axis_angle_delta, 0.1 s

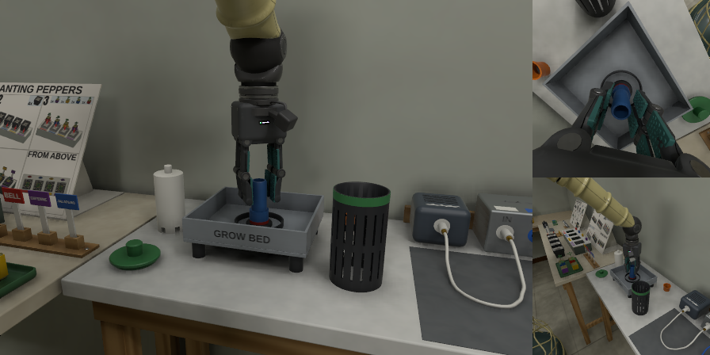R 836 74 901, 0 0 -100, -86 52 0, 35. Camera 353 -342 1099, 74 62 -27, 64 -77 0

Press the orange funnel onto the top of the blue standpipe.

position: 0.0 0.0 0.0; rotation: 0.00 -0.09 -1.00 0.4; gripper: 3.5
